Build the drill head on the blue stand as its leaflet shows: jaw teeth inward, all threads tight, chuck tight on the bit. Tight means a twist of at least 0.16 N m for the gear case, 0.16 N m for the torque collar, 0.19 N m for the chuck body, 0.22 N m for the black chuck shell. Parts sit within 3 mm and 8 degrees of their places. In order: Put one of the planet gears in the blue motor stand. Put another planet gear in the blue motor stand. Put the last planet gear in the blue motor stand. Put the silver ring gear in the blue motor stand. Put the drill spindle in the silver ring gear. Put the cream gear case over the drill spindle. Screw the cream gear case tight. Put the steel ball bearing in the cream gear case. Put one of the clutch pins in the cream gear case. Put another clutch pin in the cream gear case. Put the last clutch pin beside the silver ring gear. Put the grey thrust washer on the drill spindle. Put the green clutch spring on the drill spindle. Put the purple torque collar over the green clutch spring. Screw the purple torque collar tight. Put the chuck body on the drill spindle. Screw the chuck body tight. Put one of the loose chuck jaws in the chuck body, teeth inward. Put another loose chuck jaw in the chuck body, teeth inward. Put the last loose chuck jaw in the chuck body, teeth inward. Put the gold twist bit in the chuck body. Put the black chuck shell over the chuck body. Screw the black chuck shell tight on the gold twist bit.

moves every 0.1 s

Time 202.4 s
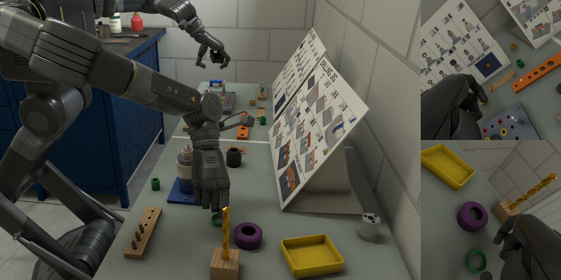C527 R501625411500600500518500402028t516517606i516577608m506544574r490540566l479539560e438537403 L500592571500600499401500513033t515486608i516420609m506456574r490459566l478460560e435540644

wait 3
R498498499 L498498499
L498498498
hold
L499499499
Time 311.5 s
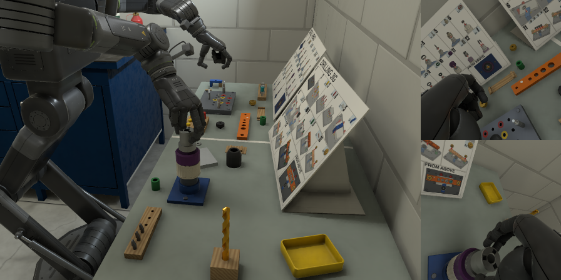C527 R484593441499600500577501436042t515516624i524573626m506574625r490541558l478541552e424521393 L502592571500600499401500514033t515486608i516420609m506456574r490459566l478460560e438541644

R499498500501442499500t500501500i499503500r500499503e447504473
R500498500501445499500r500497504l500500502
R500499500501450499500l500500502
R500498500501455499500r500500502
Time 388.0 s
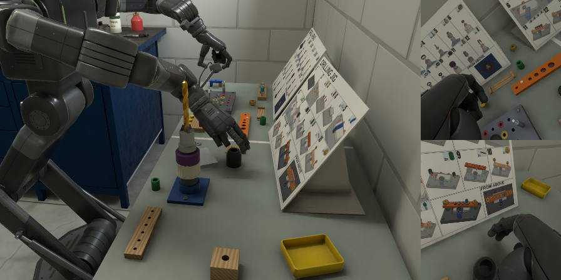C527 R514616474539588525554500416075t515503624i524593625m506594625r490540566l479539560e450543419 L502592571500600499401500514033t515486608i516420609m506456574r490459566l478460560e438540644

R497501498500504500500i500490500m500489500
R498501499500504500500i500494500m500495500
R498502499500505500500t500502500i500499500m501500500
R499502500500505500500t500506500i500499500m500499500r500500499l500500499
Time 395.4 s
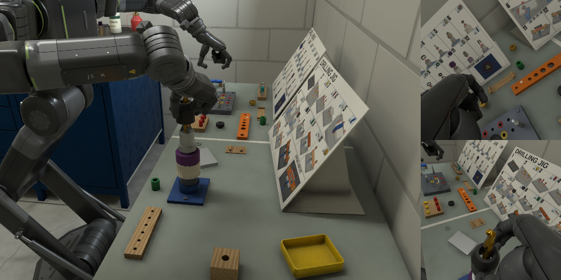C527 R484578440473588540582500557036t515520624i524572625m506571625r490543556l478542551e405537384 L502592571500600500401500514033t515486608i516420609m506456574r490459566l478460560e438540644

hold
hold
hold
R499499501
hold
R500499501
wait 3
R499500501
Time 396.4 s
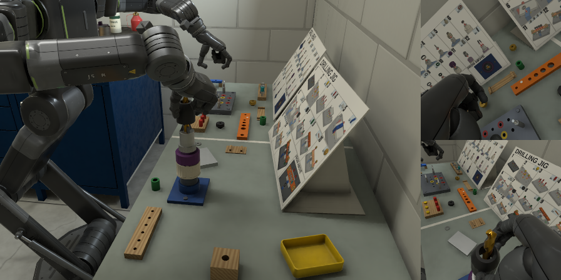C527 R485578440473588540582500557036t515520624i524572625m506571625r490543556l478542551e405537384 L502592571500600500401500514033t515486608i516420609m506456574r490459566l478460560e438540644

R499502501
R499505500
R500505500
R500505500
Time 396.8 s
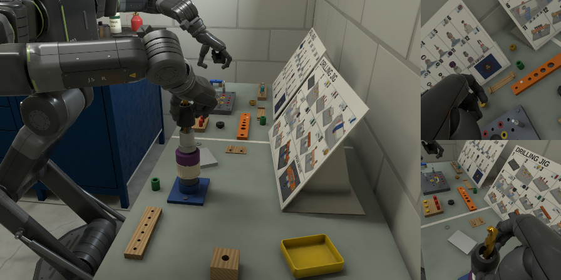C527 R485580440473588540582500557036t515520624i524572625m506571625r490543556l478542551e405538384 L502592571500600500401500514033t515486608i516420609m506456574r490459566l478460560e438540644

R500505500
R499506500
R499506500
R499505500
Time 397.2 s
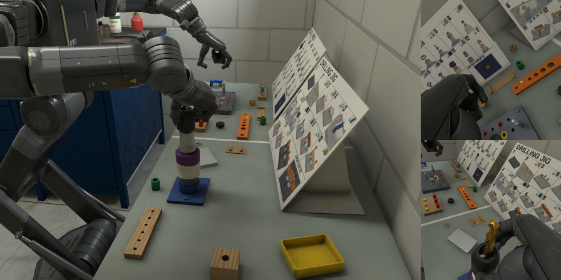C527 R485583440473588540582500557036t515520624i524572625m506571625r490543556l478542551e405539384 L502592571500600500401500514033t515486608i516420609m506456574r490459566l478460560e438540644

R500504500
R500503500
R500502501
R499501501
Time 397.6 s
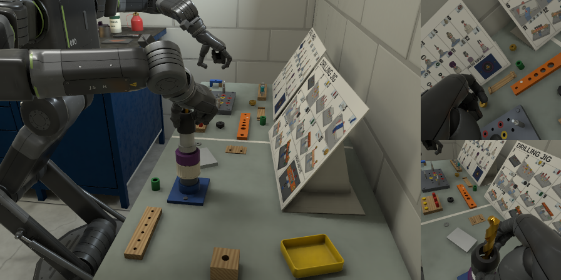C527 R485584440473588540582500557036t515520624i524572625m506571625r490543556l478542551e405539384 L502592571500600500401500514033t515486608i516420609m506456574r490459566l478460560e438540644

R499501501
R499502500
hold
R500502500
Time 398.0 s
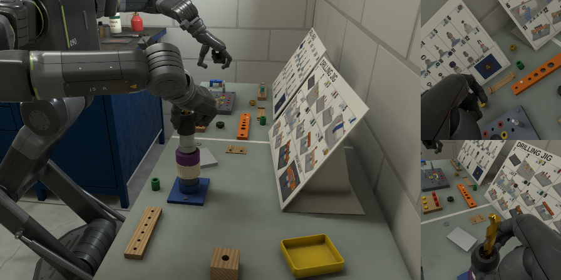C527 R485585440473588540582500557036t515520624i524572625m506571625r490543556l478542551e405539384 L502592571500600500401500514033t515486608i516420609m506456574r490459566l478460560e438540644

R500504500
R499505500
R499505500
R499505500
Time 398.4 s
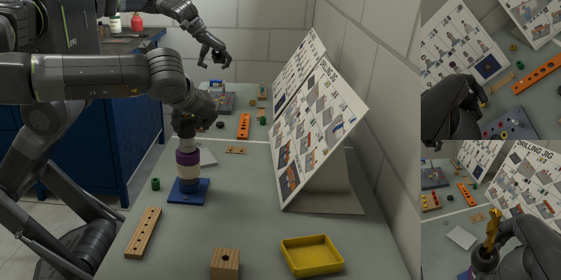C527 R485587440473588540582500557036t515520624i524572625m506571625r490543556l478542551e405540384 L502592571500600500401500514033t515486608i516420609m506456574r490459566l478460560e438540644

R499506500
R499506501
R499505501
R500504501
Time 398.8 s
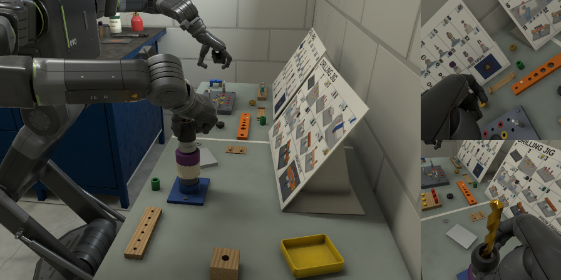C527 R485590440473588540582500557036t515520624i524572625m506571625r490543556l478542551e405541385 L502592571500600500401500514033t515486608i516420609m506456574r490459566l478460560e438540644

R500503500
R499502500
R499501500
R499501500
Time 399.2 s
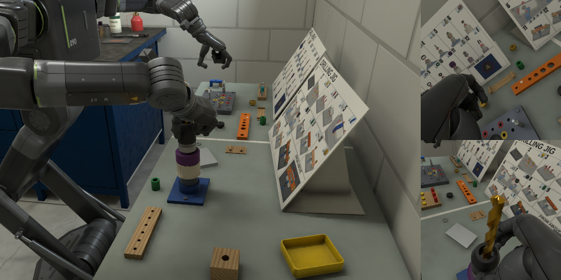C527 R485591440473588540582500557036t515520624i524572625m506571625r490543556l478542551e405541385 L502592571500600500401500514033t515486608i516420609m506456574r490459566l478460560e438540644

hold
hold
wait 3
R498500501
hold
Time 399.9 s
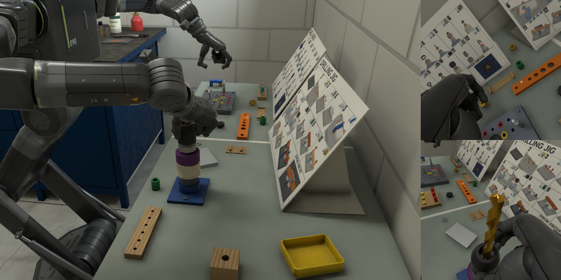C527 R485591440473588540582500557036t515520624i524572625m506571625r490543556l478542551e405541385 L502592571500600500401500514033t515486608i516420609m506456574r490459566l478460560e438540644

hold
R499499500
hold
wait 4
R498499500500505500500
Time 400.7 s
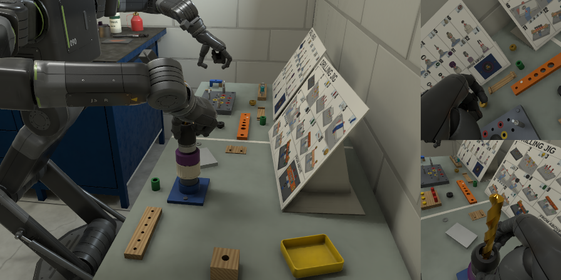C527 R485591440473588540582500557036t515520624i524572625m506571625r490543556l478542551e405541385 L502592571500600500401500514033t515486608i516420609m506456574r490459566l478460560e438540644

R498499500500512500500
R497499498500523500500
R496499498499531500500
R495499498499535500500
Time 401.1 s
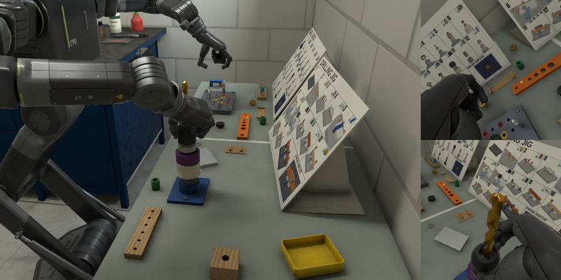C527 R484591440483588545594500534036t514520624i524572625m506571625r490543556l478542551e398540383 L502592571500600500401500514033t515486608i516420609m506456574r490459566l478460560e438540644

R495499499499533500500
R496499500500532500500
R496499501500532500500
R496499501500532500500
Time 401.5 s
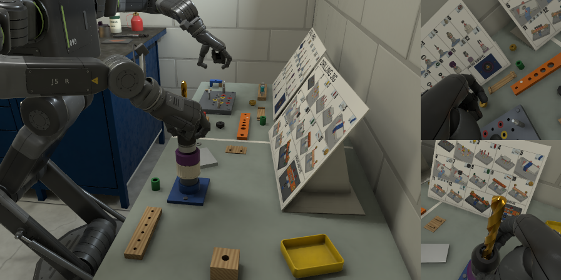C527 R484591440504588547600500492036t514520624i524572625m506571625r490543556l478542551e389537381 L502592571500600500401500514033t515486608i516420609m506456574r490459566l478460560e438540644

R496500501500533500500t504516497i499490498m499493499
R496500501500536501500
R496500502500541501500
R496500503499546501500
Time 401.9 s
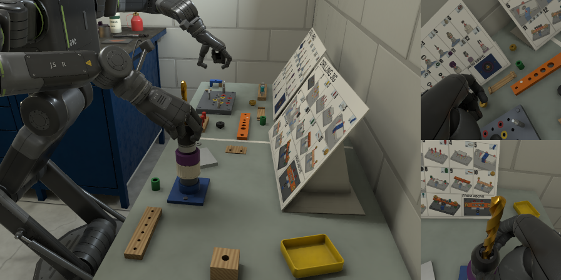C527 R483591440524588541585501448036t515521624i524572625m506571626r490543556l478542551e391539381 L502592571500600500401500514033t515486608i516420609m506456574r490459566l478460560e438540644

R497499503499549500500
R497499504499551500500e565521520
R497499505500552500500e572522530
R498499504499541500500e559517529
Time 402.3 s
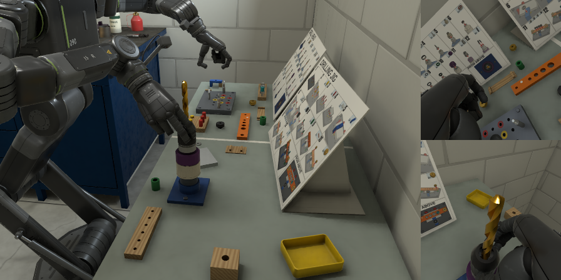C527 R482591440544588518536501407036t515520624i524572625m505570626r490543556l478542551e412546388 L502592571500600500401500514033t515486608i516420609m506456574r490459566l478460560e438540644

R499499503499523501500
R499499500499508501500
hold
R499499499
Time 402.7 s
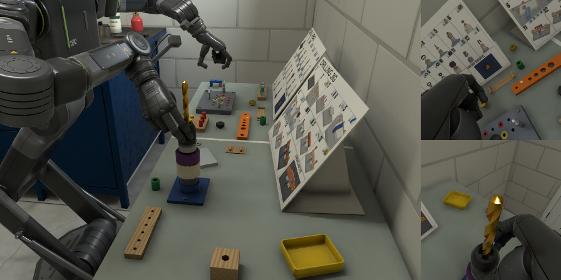C527 R482591441547588508517500401036t515520624i524572625m505570626r490543556l478542551e421549393 L502592571500600499401500514033t515486608i516420609m506456574r490459566l478460560e438541644

hold
hold
R501499499
hold
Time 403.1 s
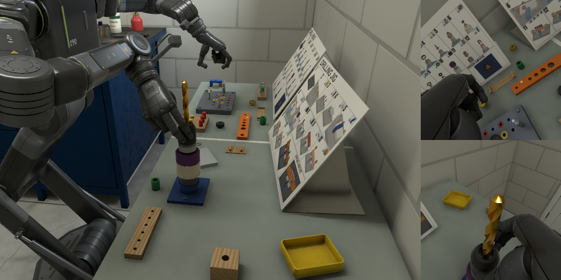C527 R482591441546588508517500401036t515520624i524572625m505570626r490543556l478542551e421549393 L502592571500600499401500514033t515486608i516420609m506456574r490459566l478460560e438541644

hold
hold
R500500499500499500500t501508499i499495499m500497499
R500500499500497500500t500501500i500500501m500499500
R500500498500490500500t500499500i500501500m500501500
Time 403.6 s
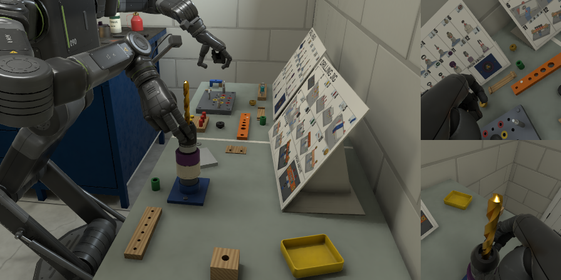C527 R483591440546588509518500402037t515519625i524572626m505570626r490543556l478542551e420549392 L502592571500600499401500514033t515486608i516420609m506456574r490459566l478460560e438541644

R500500497500481500500t500499500i500502500m500502500
R501500496500467500500t500498500i500502499m500503500
R502500496501455500500t500498500i500503500m500503500
R503500495501448500500t499494500i500507500m500510500r500499504l500499503
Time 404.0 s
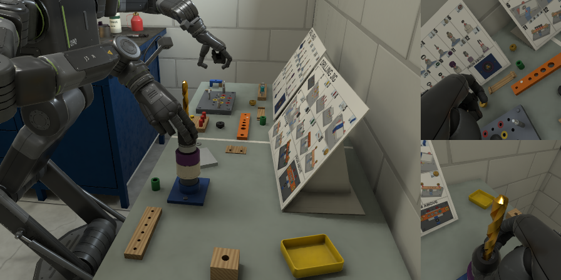C527 R483592440539589525554501416043t516516625i524575625m505573626r490543556l478542551e405544385 L502592571500600499401500514033t515486608i516420609m506456574r490459566l478460560e438541644

R502499496501448500500t499494499i500506500m501508499
R503498497500452499500t499497500r500498507l501498506
R504497498501459498500t500501500i500501500m501501500l501499503
R505498499501464499500r500501503l500500503
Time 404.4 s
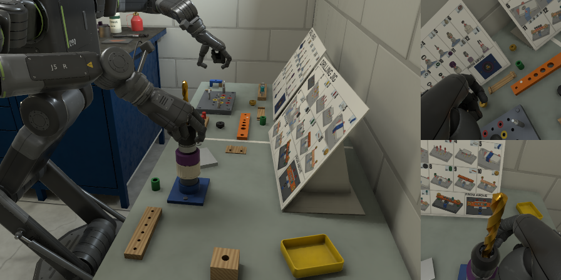C527 R483592440516589543593501463054t515512625i524581625m506581625r490541563l478540556e389539381 L501592571500600499401500514033t515486608i516420609m506456574r490459566l478460560e438541644

R504498499501467499500m500499500r500500502l500500502
R504498500501467499500r500500502
R504499500500467499500r500499502
R504498501500466499500l501500501
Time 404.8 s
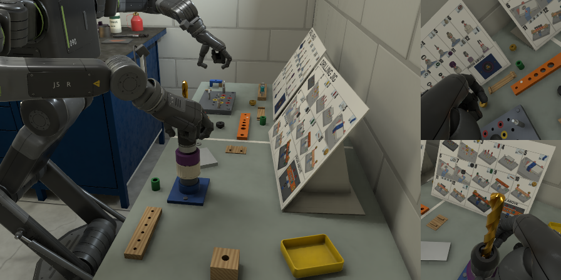C527 R484592439497588547600501506052t515513625i524581626m506580625r490541565l478540558e391539381 L502592571500600500401500514033t515486608i516420609m506456574r490459566l478460560e438541644

R504499502500463500500
R504499503500457500500r500500501
R504499504501451500500l500499501e550511515
R503499505501447500500e559510522
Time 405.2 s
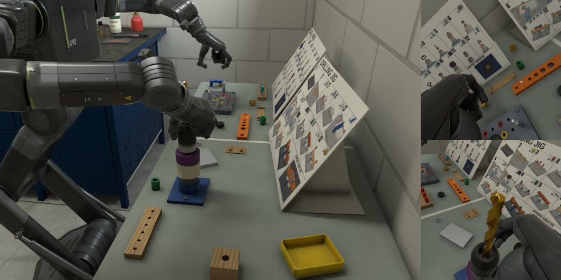C527 R485592440473588539582501557052t515513625i524581626m506580625r490540566l479540559e405543385 L502592571500600500401500514033t515486608i516420609m506456574r490459566l478460560e438541644

R503498506500444499500e565508530
R502498507500442499500e568506538
R501499507500442500500e565502544
R499499507499442500500e559499547
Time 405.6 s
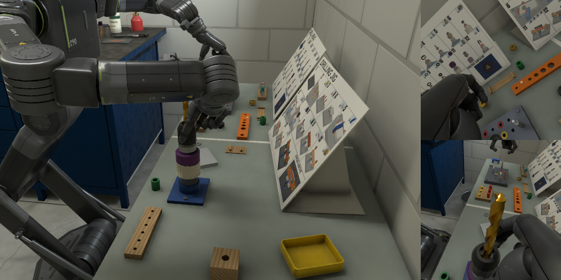C527 R485591441454588511522499597052t515513625i524581626m506580625r490540566l478539560e430545398 L502592571500600500401500514033t515486608i516420609m506456574r490459566l478460560e438541644

R499499506499448500500e547496544
R498499503499467500500e528496528
R498499500499486500500
hold
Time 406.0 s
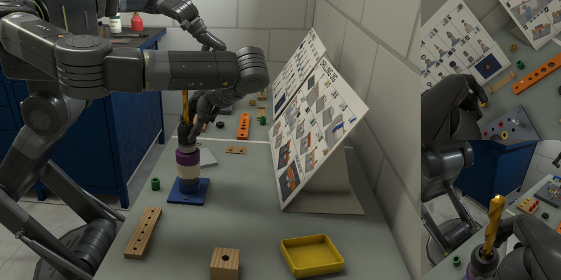C527 R485591442454588489475499597052t515513625i524581626m506580625r490540566l478539560e442544409 L502592571500600499401500514033t515486608i516420609m506456574r490459566l478460560e438540644

hold
hold
hold
Rt500504500i500496500m500496500
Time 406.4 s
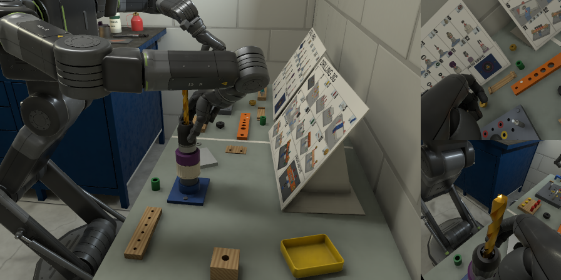C527 R485591441454588488474499597052t515513625i524581626m506580625r490540566l478539560e442544409 L502592571500600499401500514033t515486608i516420609m506456574r490459566l478460560e438540644

Rt500505500i500495500m500495500
Rt500505500i500495500m500495500
Rt500505500i500494500m500495500
Rt500504500i500494500m500495500
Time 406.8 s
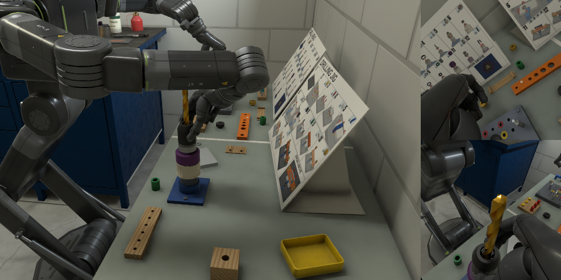C527 R485591441454588488474500597041t515518625i524575626m506574625r490540566l478539560e442544409 L502592571500600499401500514033t515486608i516420609m506456574r490459566l478460560e438540644

Rt500504500i500494500m500495500
R499499500500501500500t500501500i499498500m500499500
R499500499500506500500t500507498i499496499m500498499r500500499l501500499
R500500498500514500500t501513497i499494498m500496498r500500497l501500497
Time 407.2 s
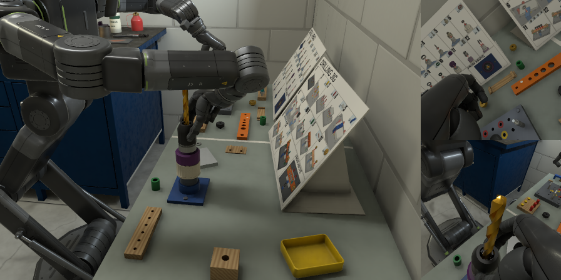C527 R485591442454588489477500597038t515519625i524573626m506572625r490540566l479539560e442544409 L502592571500600499401500514033t515486608i516420609m506456574r490459566l478460560e438540644

R500500496500525500500t501516497i499493498m500495498
R499499495500535500500r500500497l501500497
R498500494500548500500i499492499m500494499r500500497l501501497
R497500494500557499500e438499455
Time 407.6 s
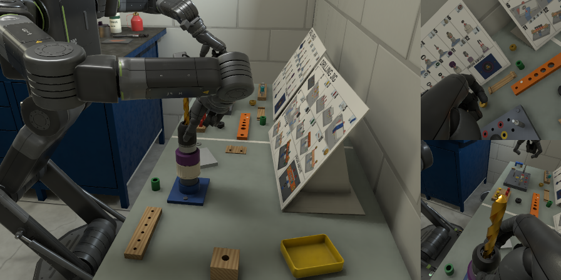C527 R485591441453588509519500598036t514521624i524573625m507572625r490540562l479539556e431545399 L502592571500600499401500514033t515486608i516420609m506456574r490459566l478460560e438540644

R496500493500562499500t502514497r500500497l500500498e428493456
R495500494500561500500r500501497l500500498e428488464
R495500496500556500500
R495500497500551500500i498491498m499493498r500501497l500501498
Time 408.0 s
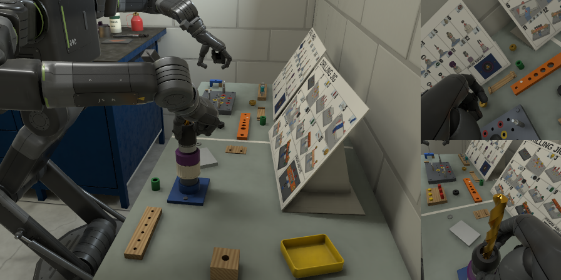C527 R485591440473588538583501556036t514521624i524573626m507572625r490541559l479540553e405542385 L502592571500600499401500514033t515486608i516420609m506456574r490459566l478460560e438541644

R495500498500545499500
R496500499500538499500
R496500499500534500500t503514497r500501499l500501499
R497500500501532501500
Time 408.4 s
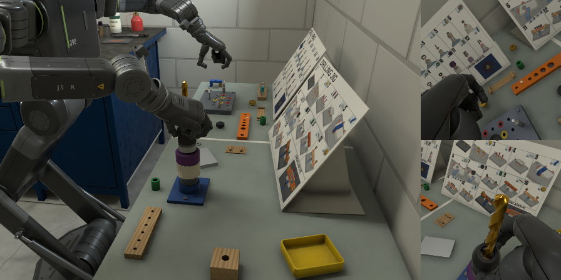C527 R484591440497589546600500506036t515521624i524573626m506572625r490541557l478541552e391538381 L502592571500600499401500514033t515486608i516420609m506456574r490459566l478460560e438541644

R497501500501533501500
R497501501500534500500m500494498r499501499
R496500501500534500500
R497500501500536500500
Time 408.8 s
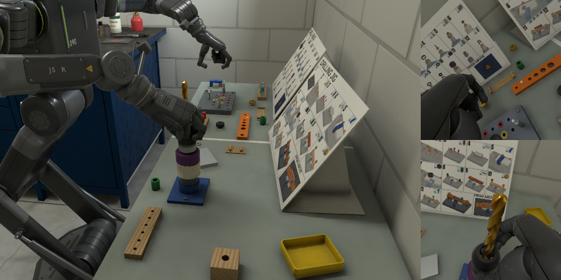C527 R483591440517588544593500463036t515521624i524573626m506571625r490542556l478541551e389538381 L502592571500600500401500514033t515486608i516420609m506456574r490459566l478460560e438541644

R497501502500544501500
R497501503500551501500e552514512
R497500504500557500500e572512521
R498500504499558500500e582513532
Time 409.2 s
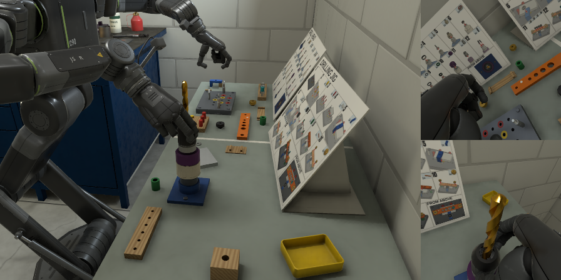C527 R483591440540588526553501415036t516520624i524572625m506571625r489543556l478541551e405543385 L501592571500600500401500514033t515486608i516420609m506456574r490459566l478460560e438541644

R499500504499544501500
R500500502499524501500
hold
hold
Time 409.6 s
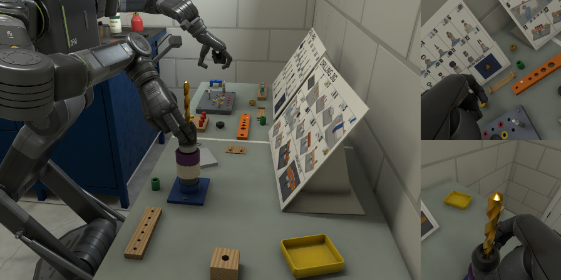C527 R483591441547588508516500401036t515520624i524572625m506571625r489543556l478541551e421546392 L502592571500600499401500514033t515486608i516420609m506456574r490459566l478460560e438540644

hold
Rt501515498m500495499
hold
Rt501510498i500495499m500497499
R500500499500499500500t500502500i500499500m500499500
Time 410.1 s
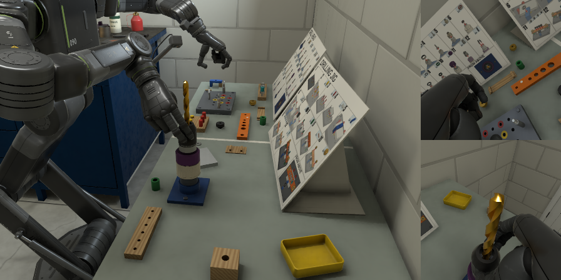C527 R483591441547588508516500401037t515520624i524572625m506571625r489543556l478541551e422546393 L502592571500600499401500514033t515486608i516420609m506456574r490459566l478460560e438540644

R500500498500495500500t500499500i500501500m500501500
R500500498500488500500t500499500i500502500m500502500
R501500497500478500500t500499500i500502500m500503500
R501500496500464500500t500498500i500503500m500503500
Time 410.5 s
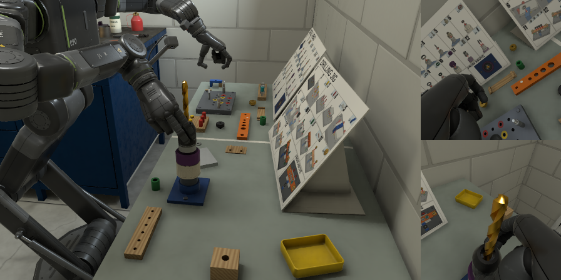C527 R483592440544588517536500407042t516517625i524574626m506574625r489543556l478541551e416545389 L502592571500600499401500514033t515486608i516420609m506456574r490459566l478460560e438540644

R502500495500452500500t500495500i500506500m500506500r500499502l500499501
R501500495500447500500t500495499m500506500r501497503l501497503
R502499496500447500500r500498506l501498505e446480486
R503497498501454499500t500499500r500499504e467484494
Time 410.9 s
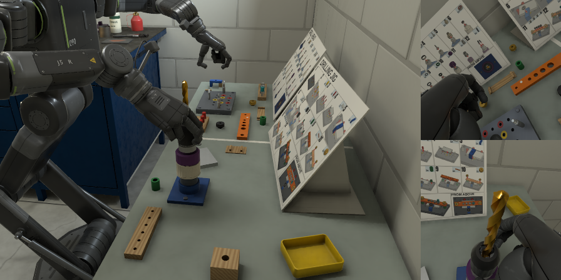C527 R483592440522589540586501450052t515512624i524580625m506580625r490540561l479539555e394539382 L501592571500600499401500514033t515486608i516420609m506456574r490459566l478460560e438540644

R504496499501462499500r500500503l500500502
R504498500501467499500t500501501r500500502l500501503
R504498500501468499500t500501500r500500502
R504498499501469499500r500500502
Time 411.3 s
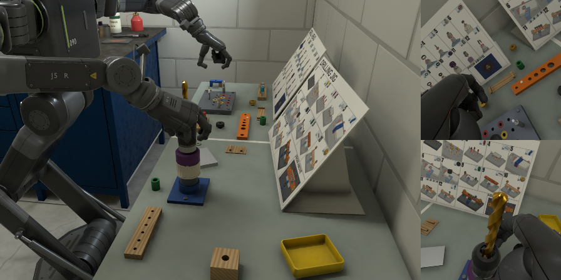C527 R484592440503588547600501491052t515513624i524580625m506580625r490540564l478540558e390536381 L502592571500600499401500514033t515486608i516420609m506456574r490459566l478460560e438540644

R504498500500469499500r500500502l500500501
R503499501500468499500r500500502
R503499502500465500500e527502505
R503499502500459500500l501499501
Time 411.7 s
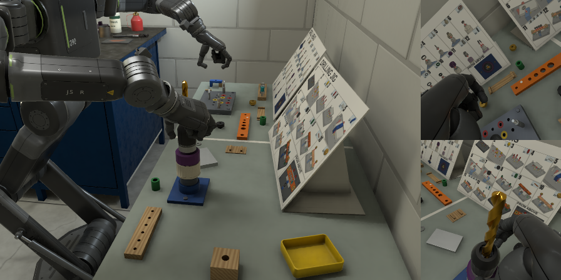C527 R484592440483588544594501535052t515513624i524580625m506580625r490540566l478540559e397537382 L502592571500600500401500514033t515486608i516420609m506456574r490459566l478460560e438540644

R504498503501453500500
R504499505501448500500
R503499506501444500500e565508529
R502499506500442499500e566505536
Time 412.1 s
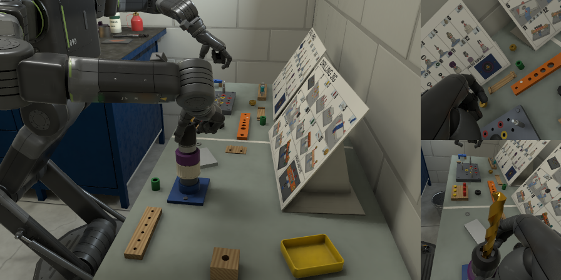C527 R485592440459588524551500586052t515513624i524580625m506580625r490540566l479539560e417540389 L502592571500600500401500514033t515486608i516420609m506456574r490459566l478460560e438540644

R501499506500441499500e565502543
R500499507499441500500e562501549
R498499506499447500500e550498545
R498498503499465500500
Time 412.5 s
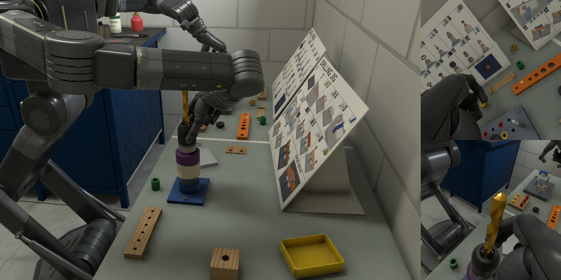C527 R485592442454588492481499598052t515513624i524580625m506580625r490540566l479539560e440541406 L502592571500600500401500514033t515486608i516420609m506456574r490459566l478460560e438540644

R498499500499485500500
hold
hold
hold
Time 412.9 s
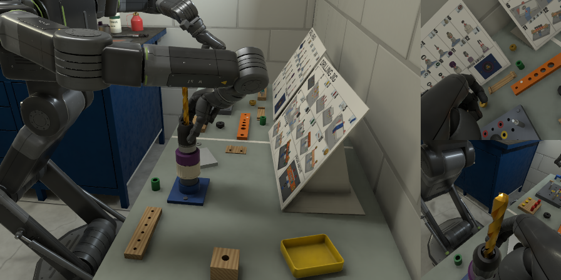C527 R485592441454588488474499597052t515513624i524580625m506580625r490540566l479539560e443540409 L502592571500600499401500514033t515486608i516420609m506456574r490459566l478460560e438541644

hold
hold
hold
R498499500
hold
